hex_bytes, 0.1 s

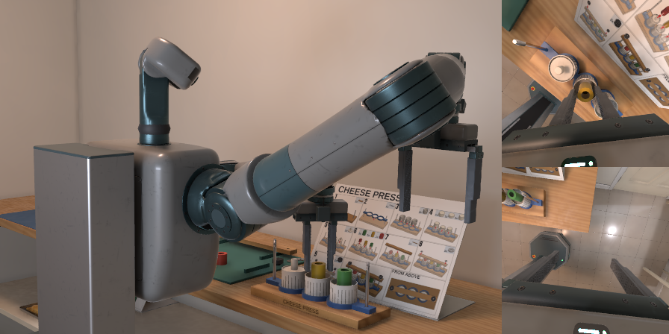R 351 262 1313, 0 100 0, 70 0 -72, 128. L 174 488 1724, 0 100 0, 99 0 12, 47. Base. Camera 592, 0 14 99, 100 -1 0

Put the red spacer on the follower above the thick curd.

8008008008008008000008048007E0800800800A2F800800800
